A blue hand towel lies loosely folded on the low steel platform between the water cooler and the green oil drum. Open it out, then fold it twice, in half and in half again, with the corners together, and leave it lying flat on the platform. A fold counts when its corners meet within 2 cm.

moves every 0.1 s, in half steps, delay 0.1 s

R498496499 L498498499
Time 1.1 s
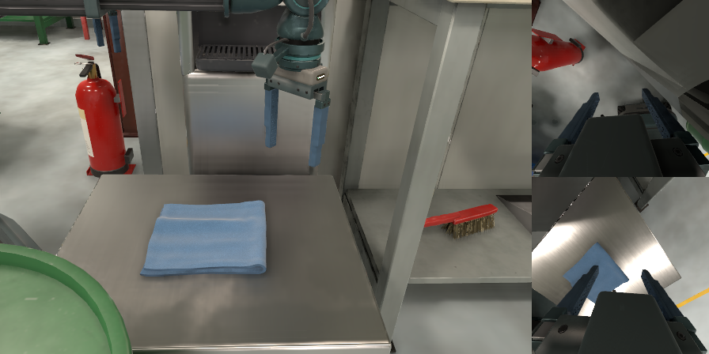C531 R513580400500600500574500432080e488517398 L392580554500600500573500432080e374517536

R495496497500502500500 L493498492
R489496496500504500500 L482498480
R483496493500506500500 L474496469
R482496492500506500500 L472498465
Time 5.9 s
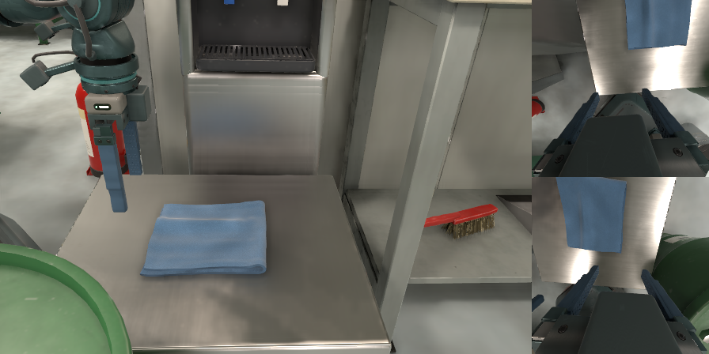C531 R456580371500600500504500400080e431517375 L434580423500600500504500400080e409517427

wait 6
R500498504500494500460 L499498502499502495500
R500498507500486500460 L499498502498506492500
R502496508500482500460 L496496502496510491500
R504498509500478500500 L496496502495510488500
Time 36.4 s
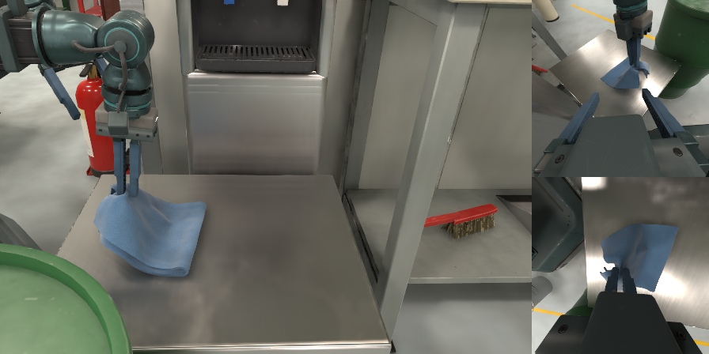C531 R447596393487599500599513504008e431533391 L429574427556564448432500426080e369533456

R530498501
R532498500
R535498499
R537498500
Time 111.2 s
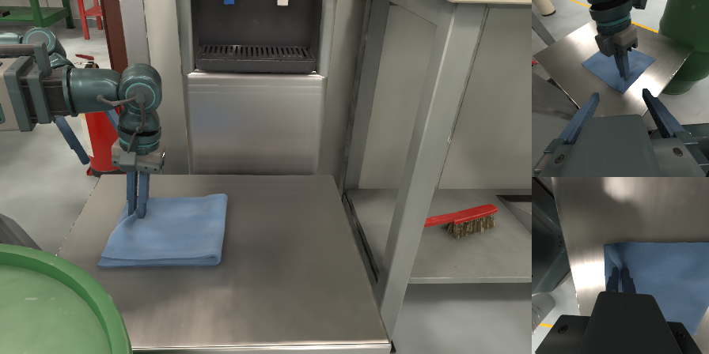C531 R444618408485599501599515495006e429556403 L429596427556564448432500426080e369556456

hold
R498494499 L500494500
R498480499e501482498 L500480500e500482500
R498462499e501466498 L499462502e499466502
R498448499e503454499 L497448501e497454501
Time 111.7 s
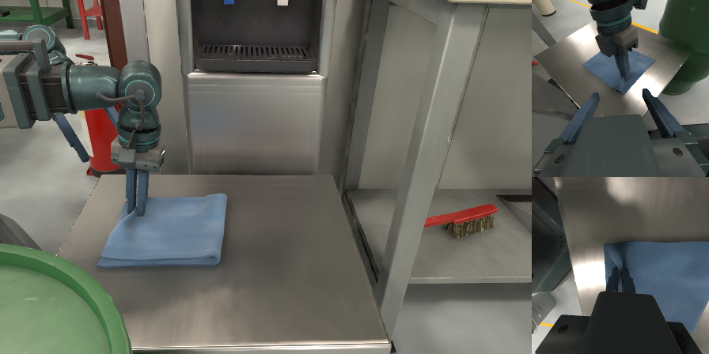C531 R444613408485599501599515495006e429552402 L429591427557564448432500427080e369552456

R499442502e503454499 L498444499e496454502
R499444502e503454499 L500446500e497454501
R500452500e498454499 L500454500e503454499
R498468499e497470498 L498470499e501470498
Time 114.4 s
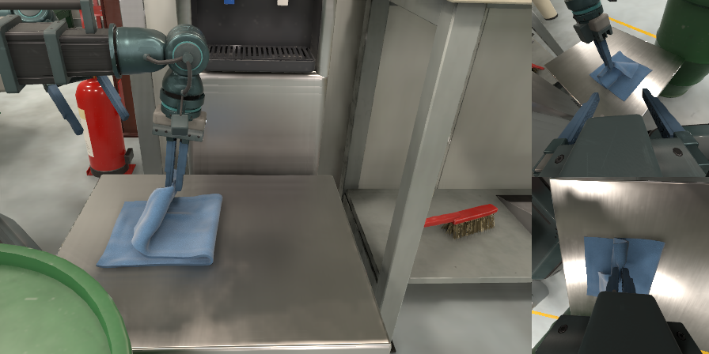C531 R462603409484599500599516504006e447540404 L429581427556564448432500426080e369540456

R500456500e500462500 L498456499e499462502
R499442502e502454501 L498442499e496454502
R499436502e503454502 L498438499e495454504
R498438499e502454501 L499440502e496454502
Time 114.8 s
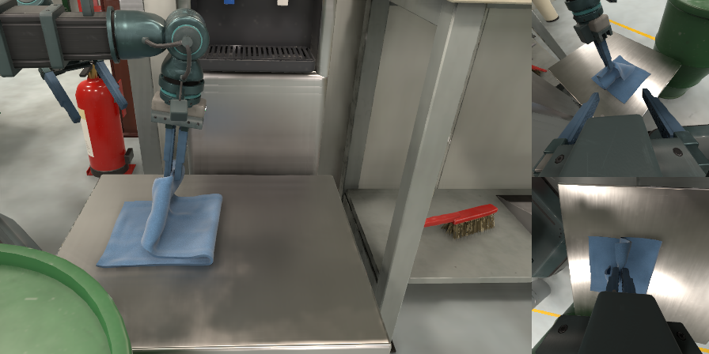C531 R462595409484599500599516504006e448531404 L429572427557563448432500427080e368531456

R498440499e500454500 L499444502e499454502
R498444499e496454500 L498450499e501454498
R499456502e493458500 L498462499e505458496
hold
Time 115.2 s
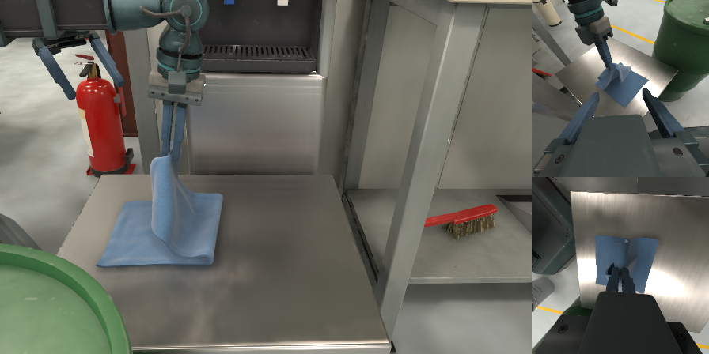C531 R462585409484599500599516504006e448522404 L429562427557563448432500426080e369522456

R500492500
hold
hold
hold
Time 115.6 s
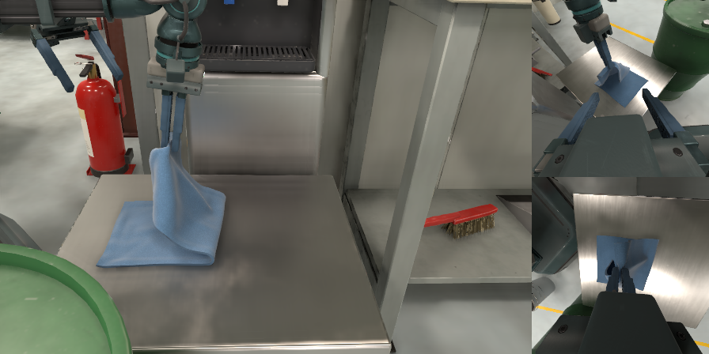C531 R462583409484599500599516504006e448521404 L429561427556564448432500426080e369521456

hold
hold
hold
hold
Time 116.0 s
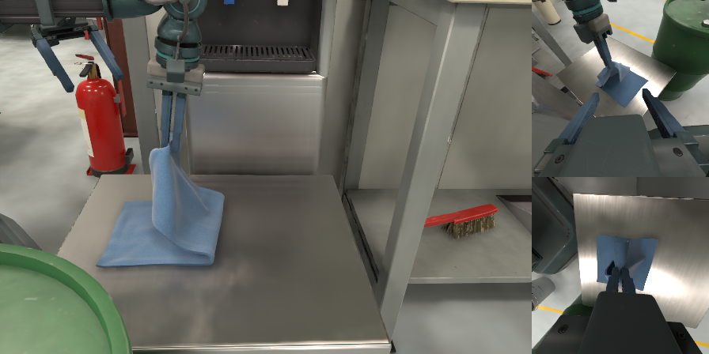C531 R462583409484599500599516504006e448521404 L429561427557564448432500426080e369521456

hold
hold
hold
hold
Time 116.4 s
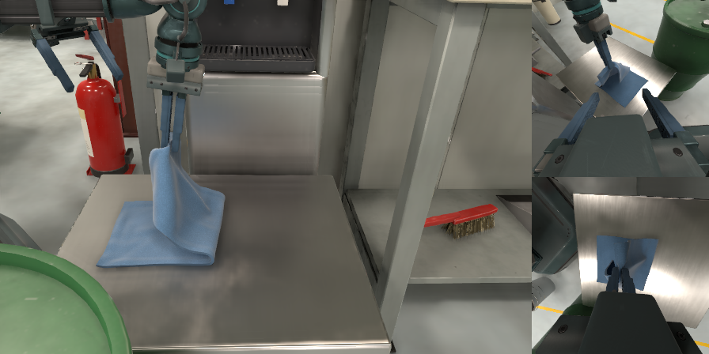C531 R462583409484599500599516504006e448521404 L429561427557564448432500426080e369521456

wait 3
R511496502
R524496502499500502500
R537494503500500504500
R543496502500500507500
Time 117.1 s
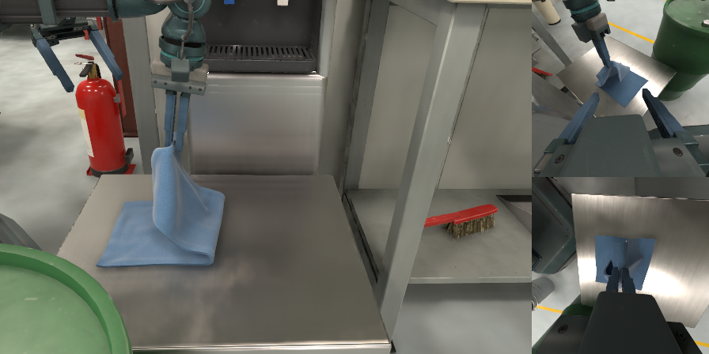C531 R467583409483598500598517504006e453521405 L429561427556564448432500426080e369521456

R547494502500500507500
R550494501499500506500
R555494502499500506500
R556492503499500509500
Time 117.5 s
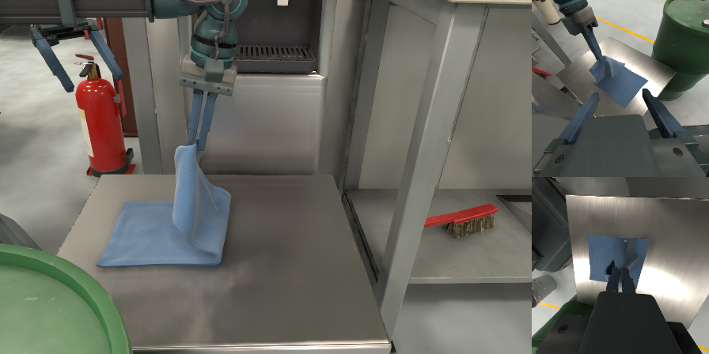C531 R476582409478598499598522504006e467521406 L429561427556564448432500426080e369521456

R560492505499500509500
R561492503499500509500
R557492501500500507500
R556492500500500507500
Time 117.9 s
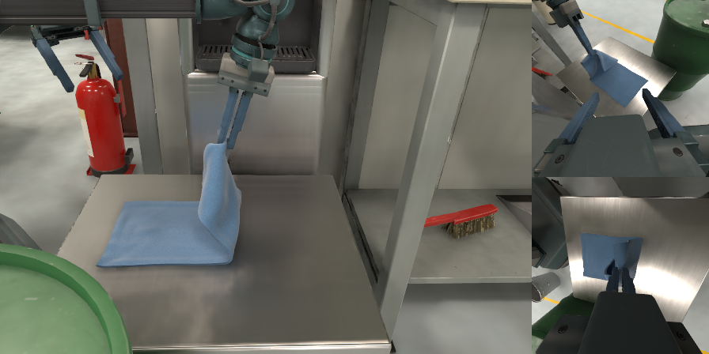C531 R489581410472596499596528504006e484521407 L429561427556564448432500426080e369521456

R555492502500500507500
R552492502500500507500
R547492502499500506500
R541492501499500506500
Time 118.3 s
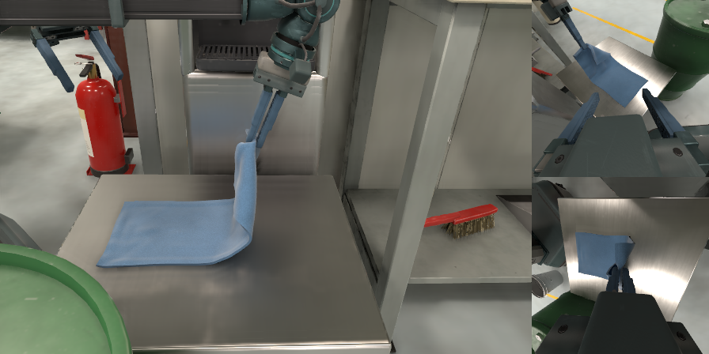C531 R500580410467594500594533504006e498521407 L429561427556564448432500426080e369521456

R537492500500500504500
R532492500500500504500
R518494501
hold
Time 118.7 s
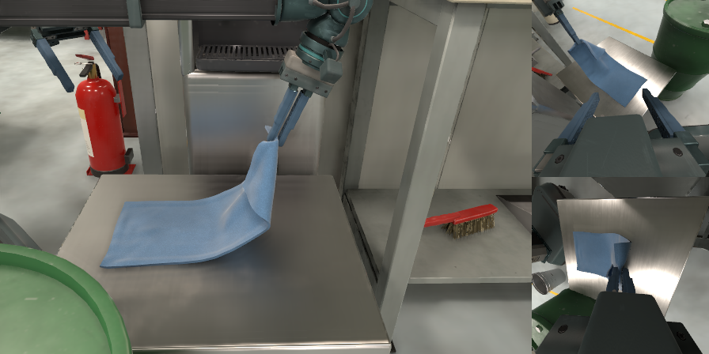C531 R508579410463593499593537504005e507521408 L429561427556564448432500426080e369521456

hold
hold
R500496500
hold
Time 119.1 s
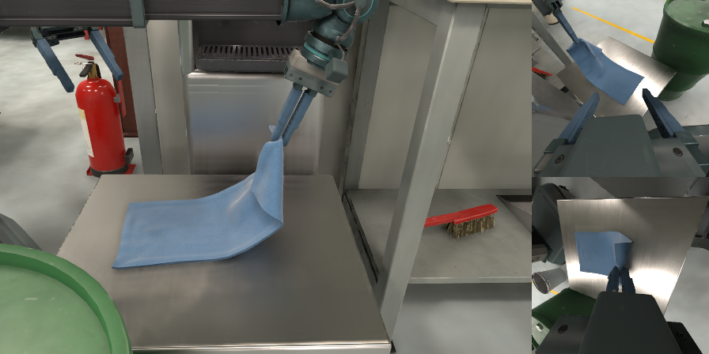C531 R508579410463593499593537504005e506521408 L429561427556564448432500426080e369521456

hold
hold
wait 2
R498500499 L497502501
R498514499e501518498 L497514501e500518500
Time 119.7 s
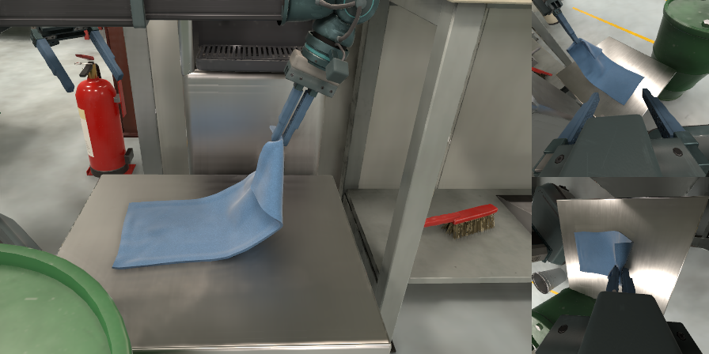C531 R508580410463593499593537504005e507521408 L429561427556564448432500426080e369521456

R500530500e500534500 L498532499e500534500
R499546502e497544501 L500546500e503544499
R497554501e493546500 L500556500e505546499
R497556501e491546499 L497556501e504546498
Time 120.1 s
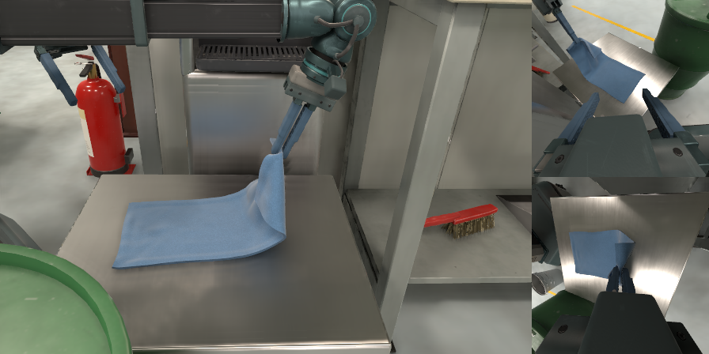C531 R508588410464593499593536504005e506529408 L429570427556565449432500426080e369529456

R498552499e498546499 L497550501e501546498
R498546499e503546499 L498544499e499546502
R498534499e509542501 L498532499e496542502
hold
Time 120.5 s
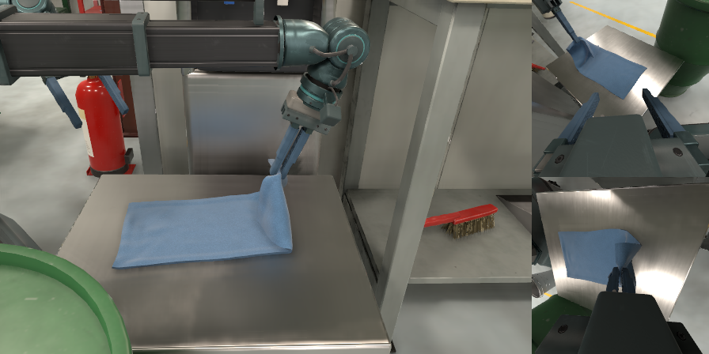C531 R508598410463593499593537504005e506539408 L429580427556564448432500427080e369539456

R499500502
hold
hold
hold
hold
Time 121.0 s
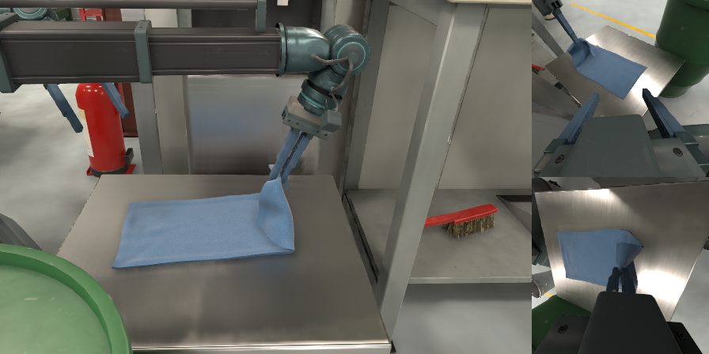C531 R508598410463593499593537504005e507539408 L429580427556564448432500426080e369539456

hold
R512496500502498501500
R522496501502494501500
R531498502503492499500
R536498502503490499500
R540498503504490500500
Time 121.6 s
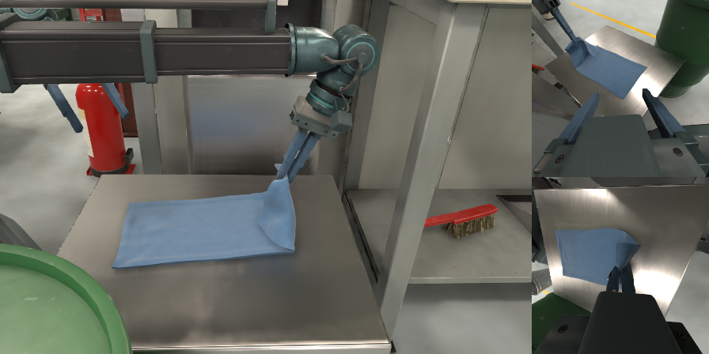C531 R513598411463593499593537508005e513539408 L429580427556564448432500426080e369539456

R544496505504490500500
R542496504504490500500
R538498502504490500500
R532498500504490500500
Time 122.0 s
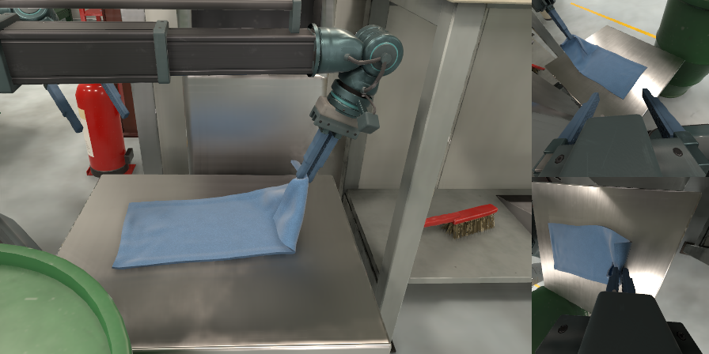C531 R523598411462593499591537517005e522539409 L429580427556564448432500426080e369539456

R525498501503492499500
R513498501
hold
hold
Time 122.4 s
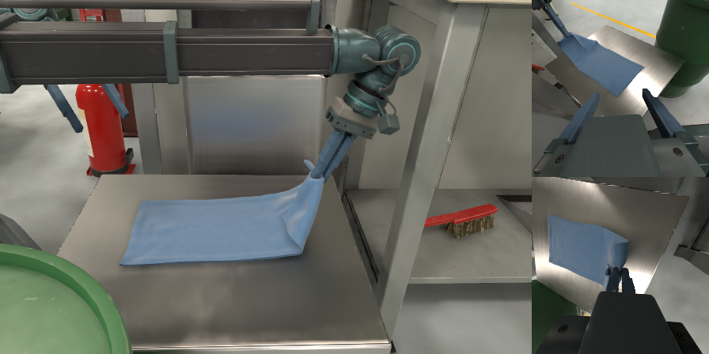C531 R527598411463593499591537521005e525539409 L429580427556564448432500426080e369539456

hold
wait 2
R499506502e501512498 L497508501e500512500
R499524502e501528498 L497524501e500528500
R497540501e498542499 L500540500e500542500
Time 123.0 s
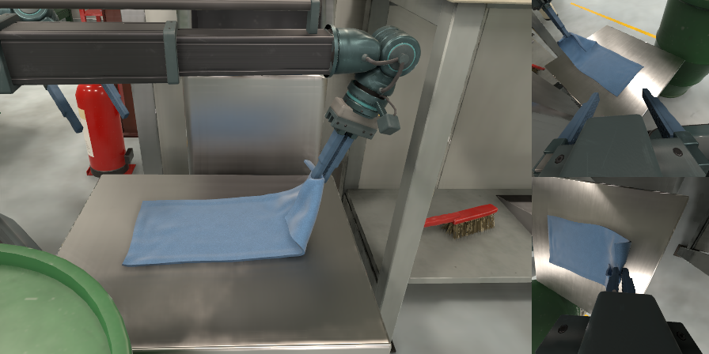C531 R527599411463593499591537521005e526542409 L429581427556564448432500426080e369542456

R498542499e498546499 L500544500e502546501
R498534499e501538498 L498536499e500538500
R500518500e501522498 L497518501e500522500
hold
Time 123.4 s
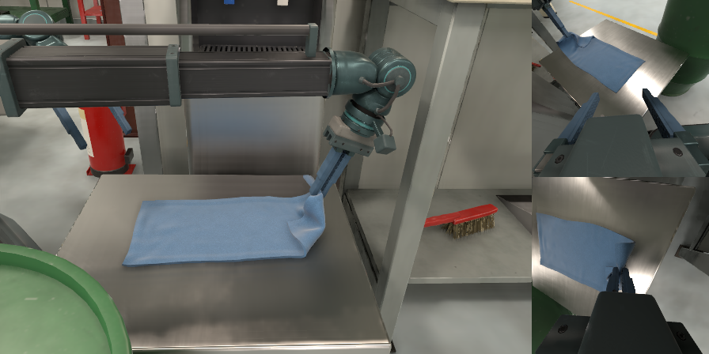C531 R527608411462593499591537521005e525550409 L429590427556564448432500427080e369550456

hold
hold
hold
R497496501500500500540
hold
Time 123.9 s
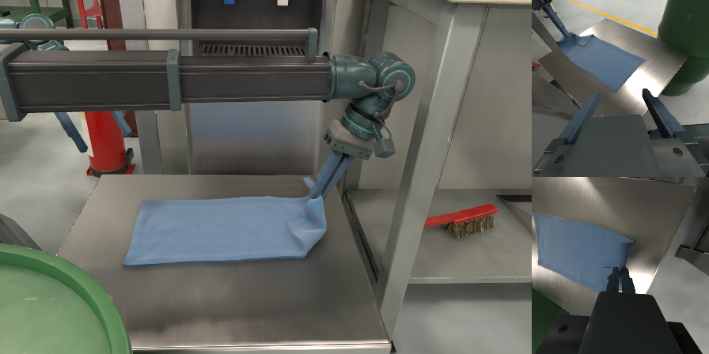C531 R527608411463593499591537521005e526549409 L429590427556564448432500426080e369549456

hold
hold
hold
hold
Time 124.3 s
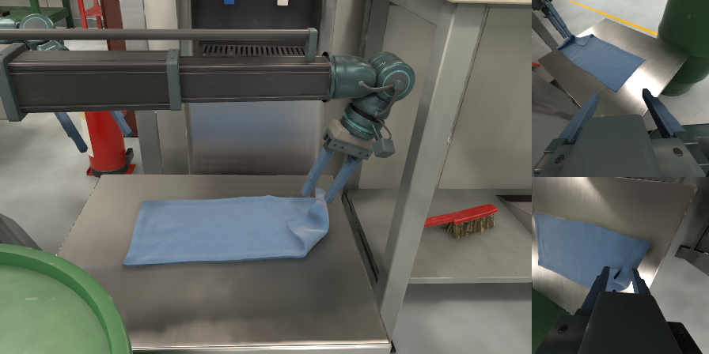C531 R527608411463593499591537521045e525550409 L429590427556564448432500426080e369550456

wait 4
R498496499
hold
hold
R493500496501502494460
R486504492500504488460
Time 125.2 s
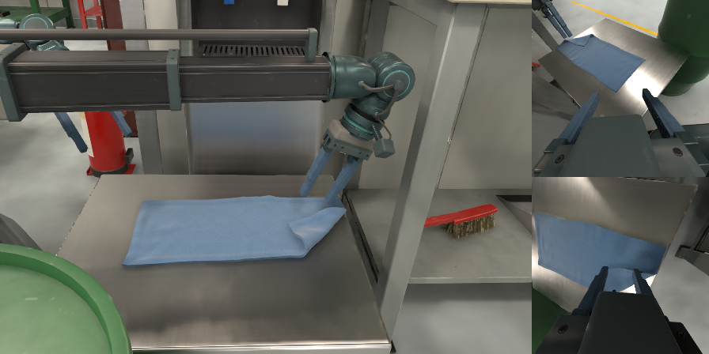C531 R526609411465594500592534520045e524550409 L429590427556564448432500426080e369550456

R479506488499506486460
R479508488498508483500
R476508486500510479460
R474508485499510478500
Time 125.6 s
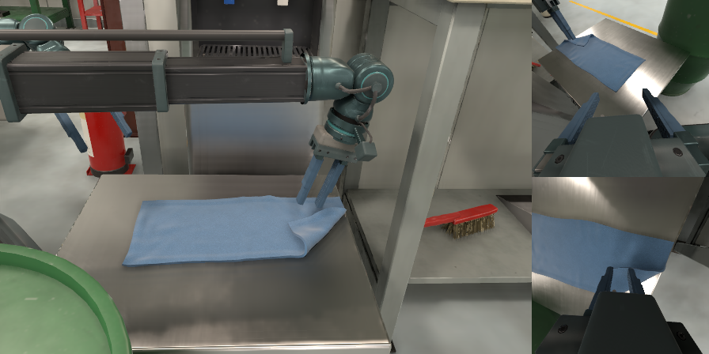C531 R522611408477597501596522514005e513550406 L429590427556564448432500426080e369550456

R474506485499508478500
R476504486499510478500
R479502485499510478500
R480500486499508481500
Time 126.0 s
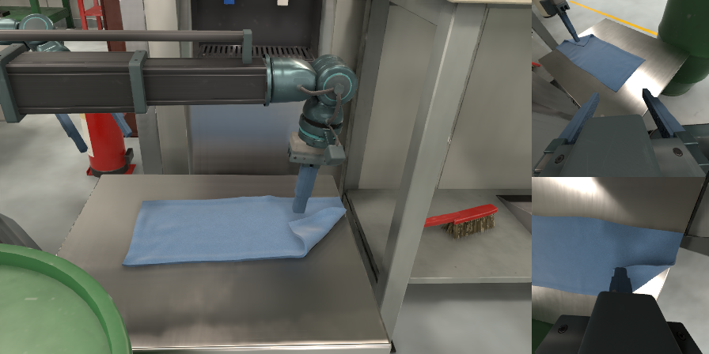C531 R517612406490600501599509508000e499550403 L429590427556564448432500426080e369550456

R482498487498506483500
R484498491499506486500
R489496496
hold
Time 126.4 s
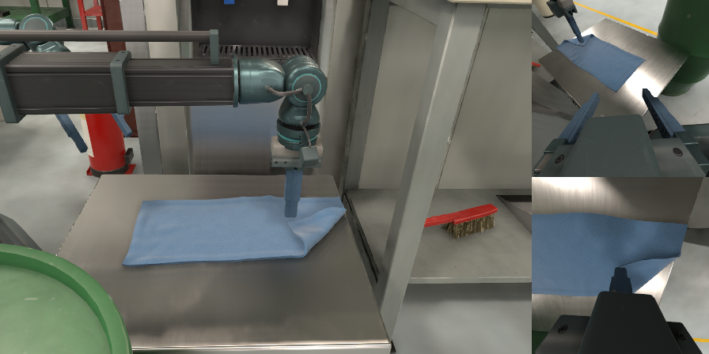C531 R514613404500600500600500504000e490550401 L429590427556564448432500426080e369550456

R500496500
hold
hold
hold
R498500499 L498502499
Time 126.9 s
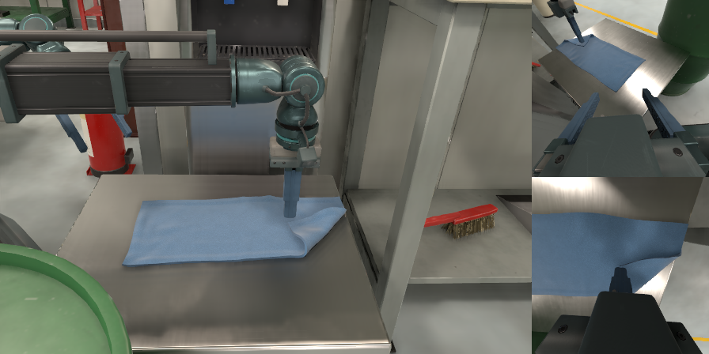C531 R514613404500600500600500504000e490550401 L429590427556564448432500426080e369550456

R498512499e498516499 L498514499e500516500
R500524500e498528499 L498524499e500528500
R499526502e499530502 L499526502e500530500
R499514502e497518501 L499514502e500518500
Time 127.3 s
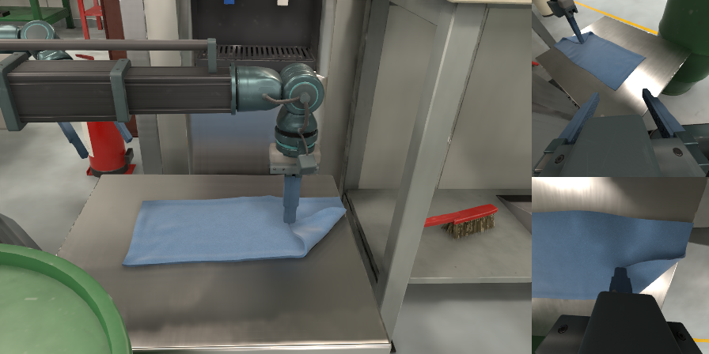C531 R515617403500600500600500504000e490554401 L429594427556564448432500426080e369554456

hold
hold
R506496494
R513496489 L498498499
